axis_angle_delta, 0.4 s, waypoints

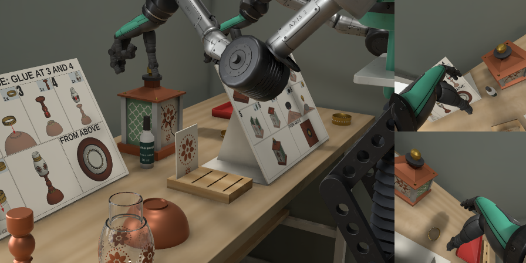R 517 -306 220, 0 0 -100, 100 0 0, 96, tips 15 -12 123, 21 106 124, 4 106 125, -13 107 122, -28 104 102. L 567 72 253, 0 0 -100, -100 1 0, 82, tips 15 2 125, 24 -95 126, 6 -94 125, -10 -40 66, -21 -39 60. Camera -162 1192 525, 43 -85 -30, -89 -46 2

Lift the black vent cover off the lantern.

right position: 0.0 0.0 0.0
left position: 3.4 -8.5 0.4; rotation: 0.07 -0.06 -1.00 2.4; gripper: 7.8; thumb: 0.0 -0.3 0.0; index: 0.0 0.3 0.0; middle: 0.0 0.3 0.0; ring: 0.0 0.0 0.0; little: 0.0 0.0 -0.1
